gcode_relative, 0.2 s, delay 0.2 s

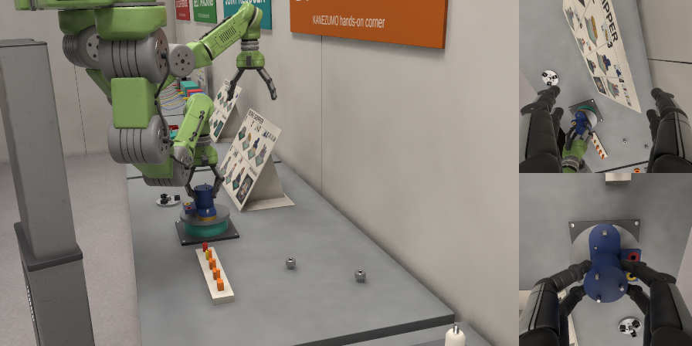R 344 129 122, -1 0 -100, -97 26 1, 37, tips 19 -26 145, 18 27 146, -18 27 145, -18 -26 145. L 610 297 363, 0 0 -100, 81 -59 0, 126, tips 18 74 147, 18 -74 147, -18 -74 147, -18 74 147. Base. Camera -228 -1253 645, 46 84 -30, 87 -49 -3

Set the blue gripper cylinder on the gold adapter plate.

T1 G91 G1 X0.0 Y0.0 Z0.0 A0.0 B0.0 C0.0 S40.0
T1 M100 (thumb) 0.2 -7.1 1.9
T1 M100 (index) -1.0 9.1 2.0
T1 M100 (middle) -1.0 8.1 2.0
T1 M100 (ring) -1.0 -9.1 2.0
